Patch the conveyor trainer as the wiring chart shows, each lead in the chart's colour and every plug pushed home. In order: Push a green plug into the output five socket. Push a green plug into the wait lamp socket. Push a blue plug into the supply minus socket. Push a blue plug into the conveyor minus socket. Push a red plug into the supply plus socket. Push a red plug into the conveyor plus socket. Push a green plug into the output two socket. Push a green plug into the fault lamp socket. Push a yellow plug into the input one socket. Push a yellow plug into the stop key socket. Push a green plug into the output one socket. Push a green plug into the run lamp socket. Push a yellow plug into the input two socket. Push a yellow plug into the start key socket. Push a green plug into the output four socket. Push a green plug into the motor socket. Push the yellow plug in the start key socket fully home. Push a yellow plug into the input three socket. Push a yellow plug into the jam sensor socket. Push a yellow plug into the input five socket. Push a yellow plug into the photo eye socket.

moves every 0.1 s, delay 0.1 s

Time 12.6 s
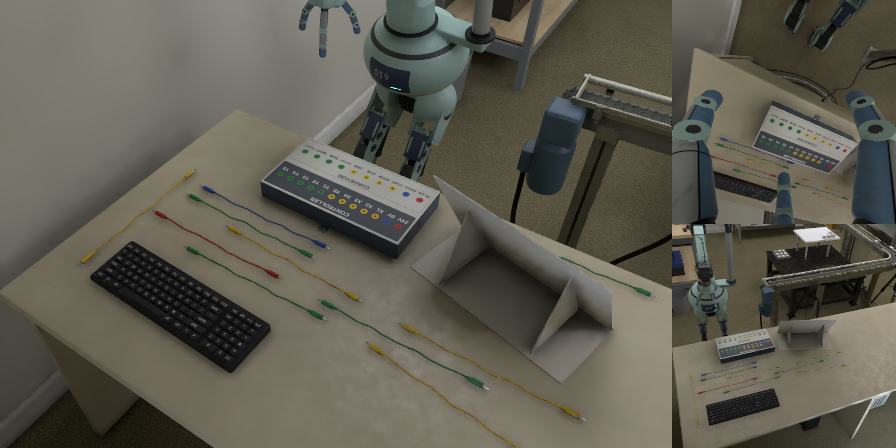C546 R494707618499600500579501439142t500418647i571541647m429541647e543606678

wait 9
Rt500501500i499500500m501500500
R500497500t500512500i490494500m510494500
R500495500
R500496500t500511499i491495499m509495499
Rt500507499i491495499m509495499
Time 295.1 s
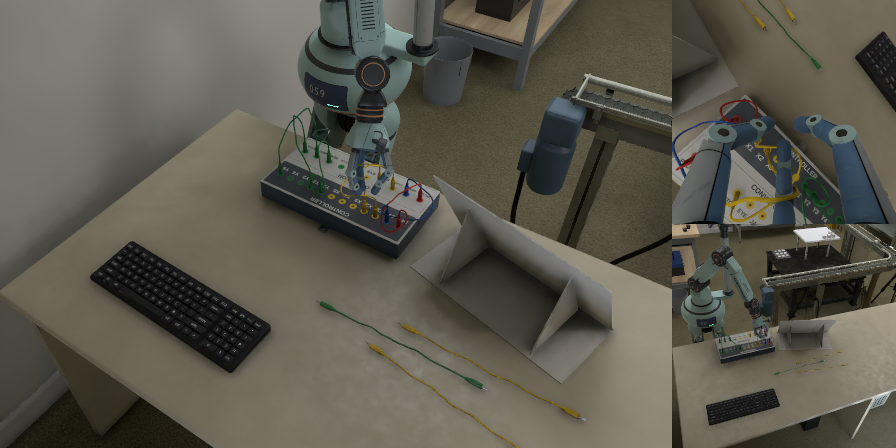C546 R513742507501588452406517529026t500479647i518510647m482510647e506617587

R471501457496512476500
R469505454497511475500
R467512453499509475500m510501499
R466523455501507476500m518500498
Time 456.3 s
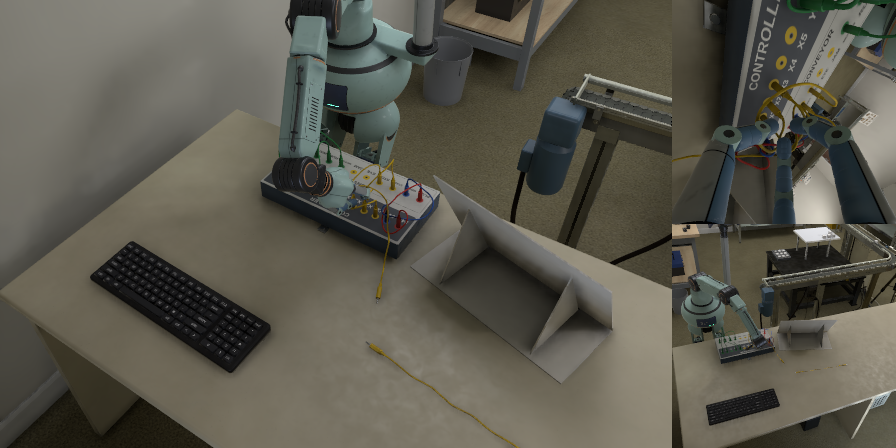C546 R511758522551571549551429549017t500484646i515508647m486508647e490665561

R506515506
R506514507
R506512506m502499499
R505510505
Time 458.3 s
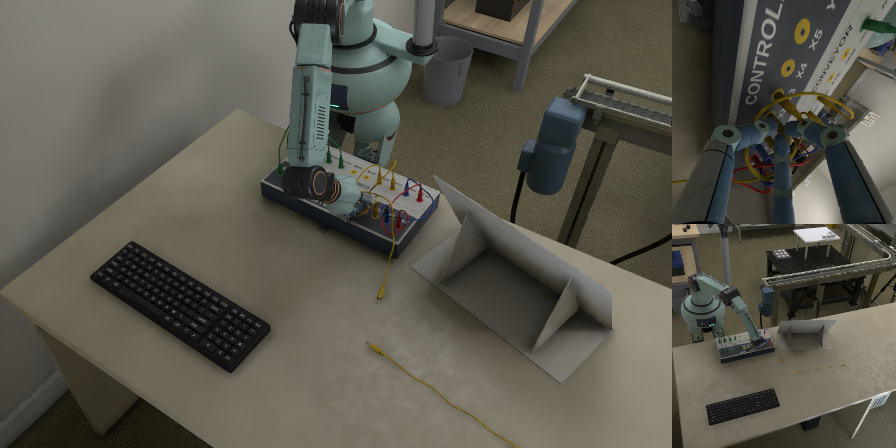C546 R515766525551571549551429549007t500483647i509504644m492502644e491667560

hold
hold
hold
hold
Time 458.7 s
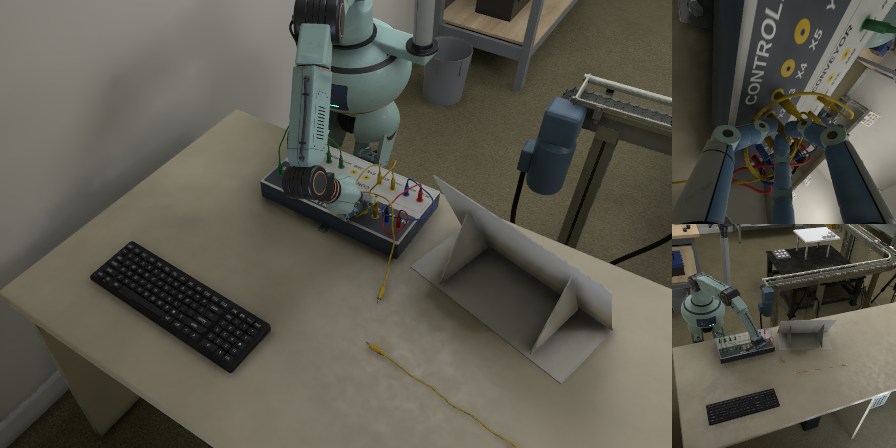C546 R515767525551571549551429549007t500483647i509504644m492502644e491667560

R499501500
hold
R500500500
hold
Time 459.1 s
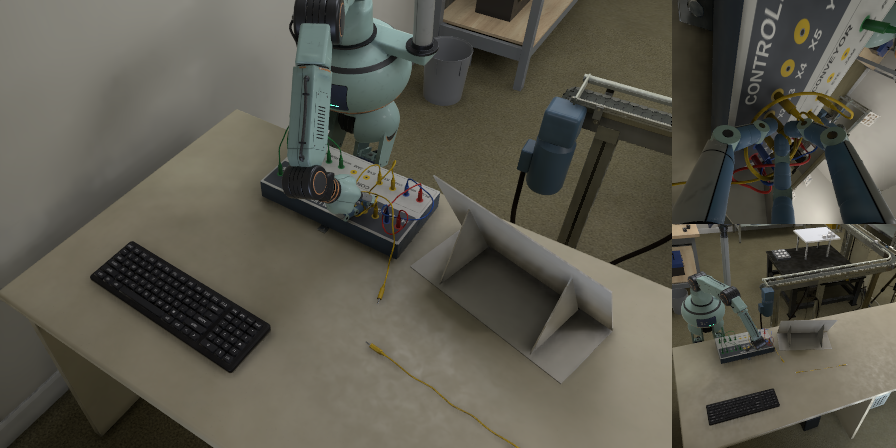C546 R515766525551571549551429549007t500483647i509504644m492502644e491667560

R499500500
R499499499
hold
R499499500
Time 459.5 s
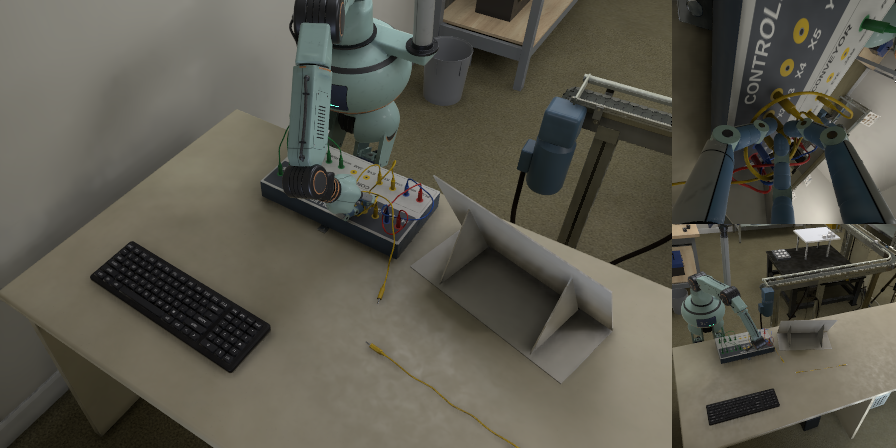C546 R515766525551571549551429549007t500482647i509503644m492501643e491667560

R499498500
hold
R499498499
hold
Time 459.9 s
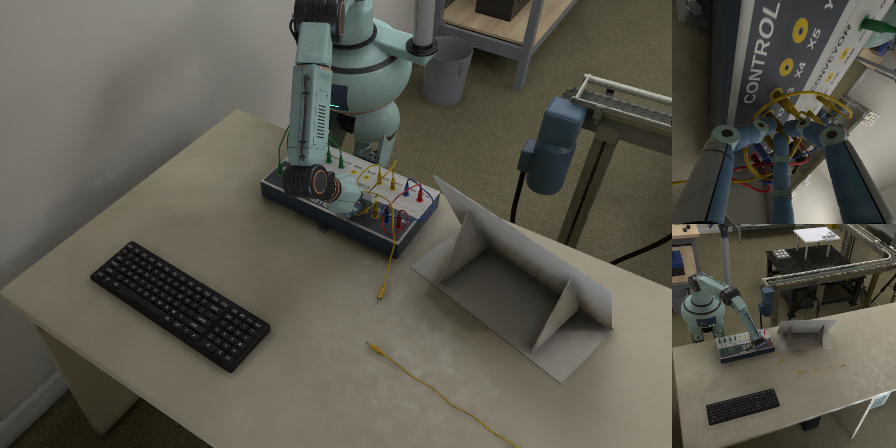C546 R515766525551571549551430549008t500481647i509502644m492500643e491666560

R500500500
hold
R499500500
hold
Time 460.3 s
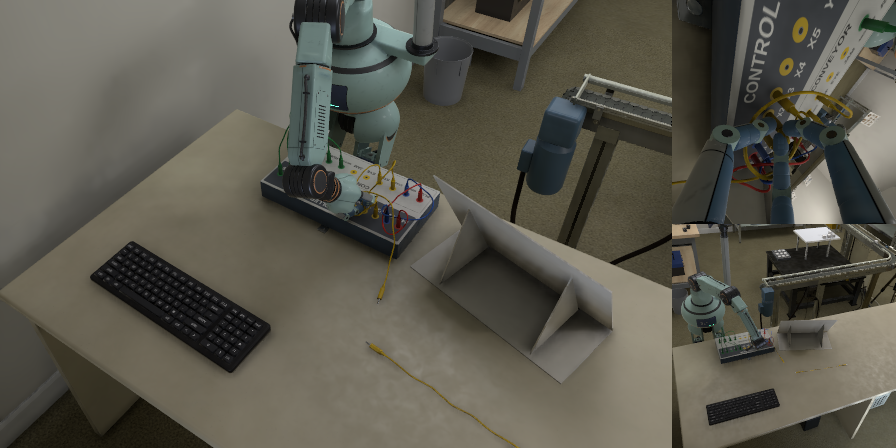C546 R515766525551571549551430549008t500481647i509502644m492500643e491666560

hold
hold
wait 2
R499499499
hold
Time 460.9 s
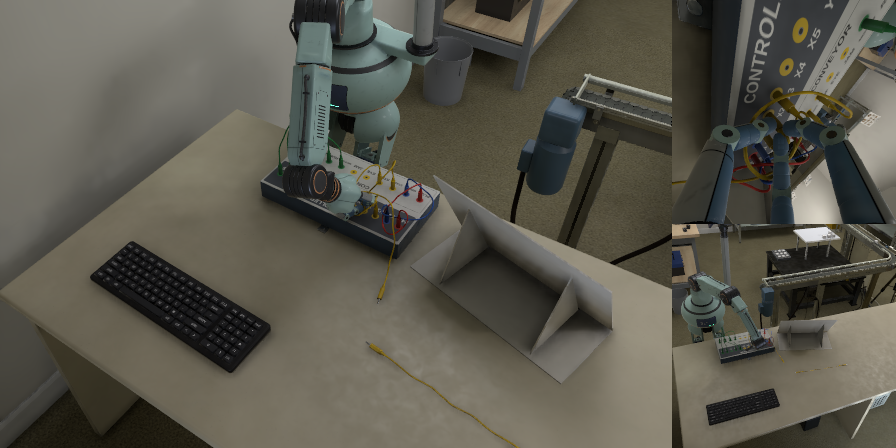C546 R515766525551571549551430549008t500481647i509502644m492500643e491666560

R499498500
hold
R499497500
hold
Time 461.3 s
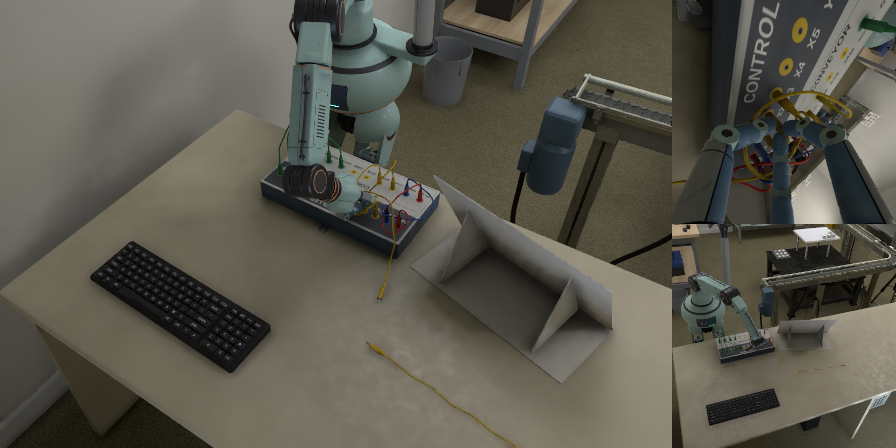C546 R515766525551571549551430549008t500481647i509502644m492500643e491666560

R500500500
hold
R499500500
hold
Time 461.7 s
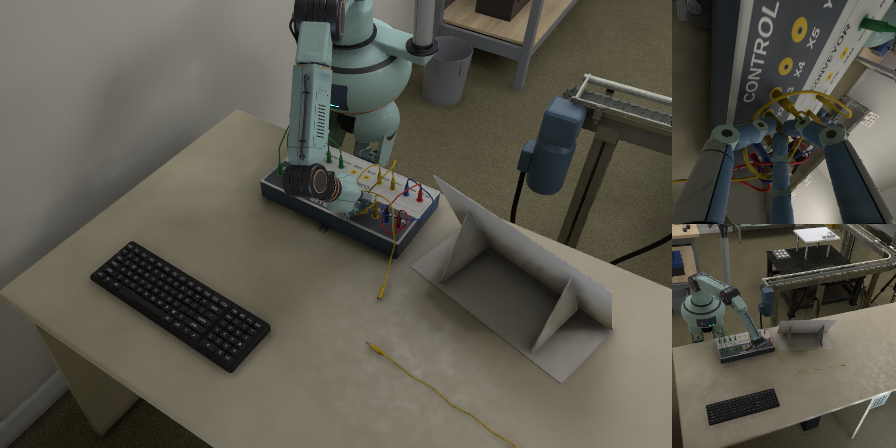C546 R515766525551571549551430549008t500481647i509501644m492499643e491666560

hold
hold
hold
hold
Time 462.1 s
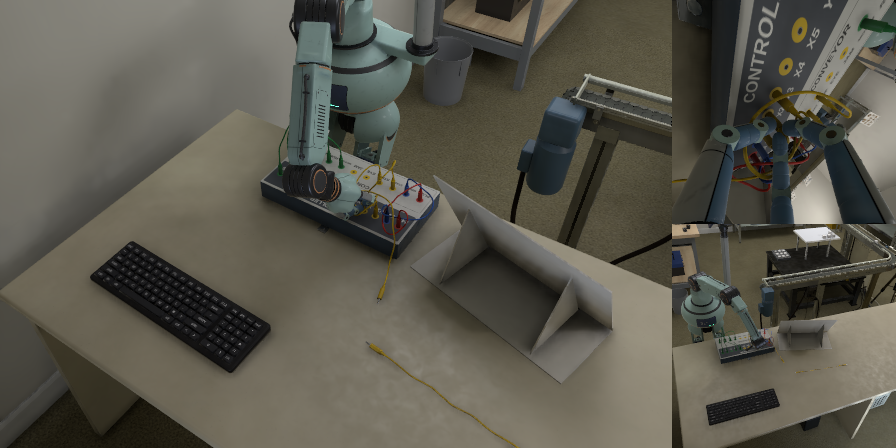C546 R515766525551571549551430549008t500481647i509501644m492499643e491666560

R499499499
R499498499
R499498500
R499497500
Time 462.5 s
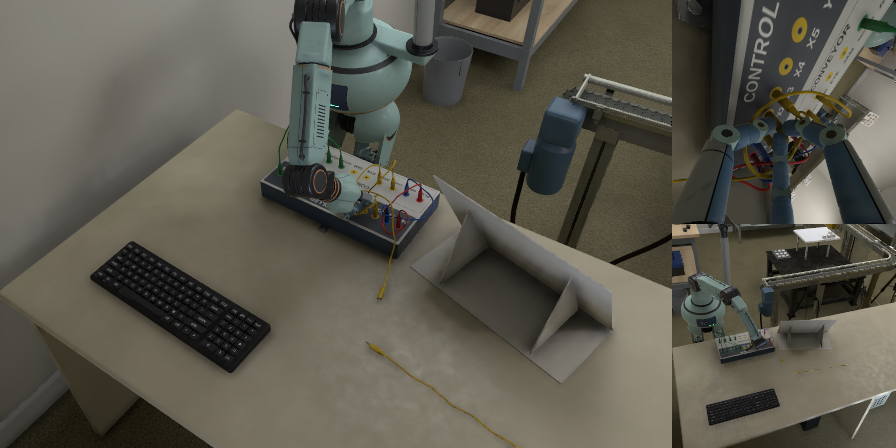C546 R515766525551571549551430549008t500481647i509501644m493499643e491666560

hold
hold
hold
R499498500501500500500i506508504m491510504
Rt500504499i507509504m489511505
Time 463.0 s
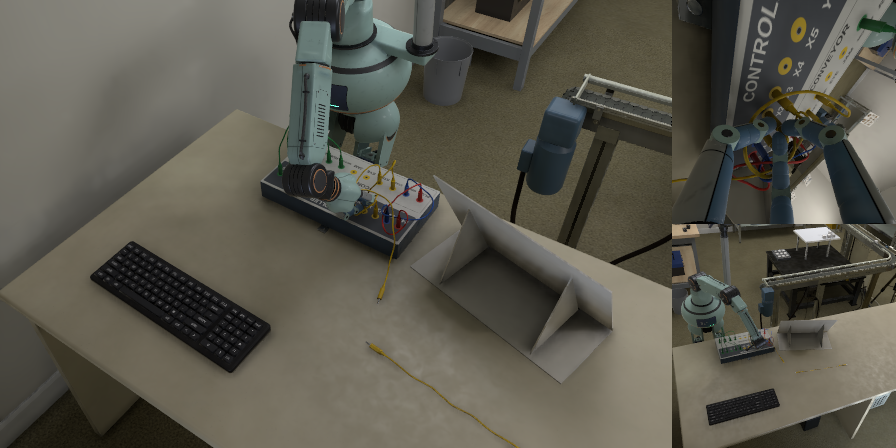C546 R515765525551571549551430549008t500481647i509501643m493498643e491666560

Ri508511504m489512505
R500498500t500501500i504505502m492511504
R501496499t500499500m494511503
R500494499m495510502
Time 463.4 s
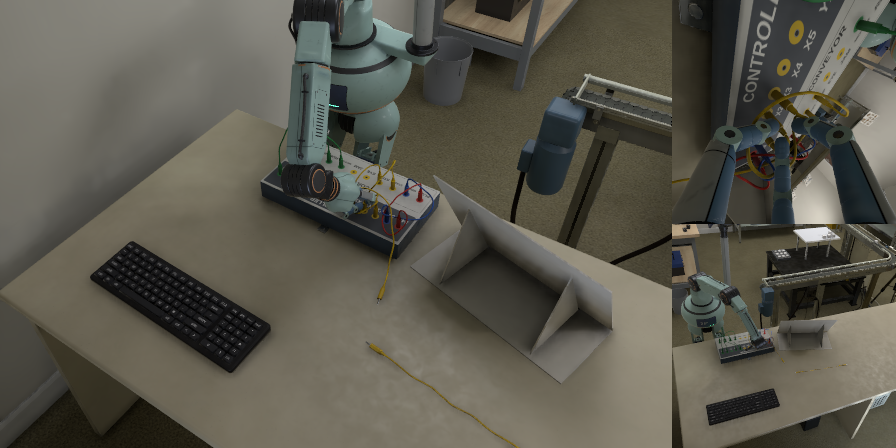C546 R514765525551571549551429549017t500485647i515510647m485506646e491666560

R498489497i499499500m496510502
R496484495i499498499
R492478491
R489476489499500500500m501500500
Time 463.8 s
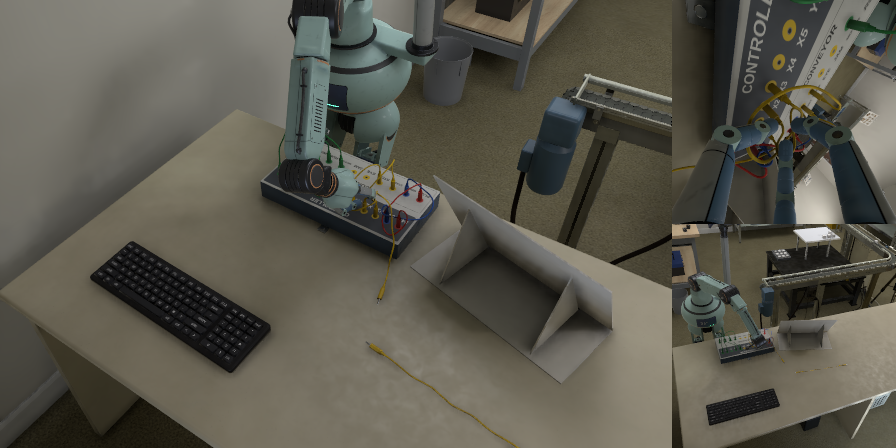C546 R513759524551571549551429549022t500484647i515509647m482514648e491664561

R494475489497499503500m504494499
R501476491494499507500m504493498
R506479488488498512500
R509483484482497517500
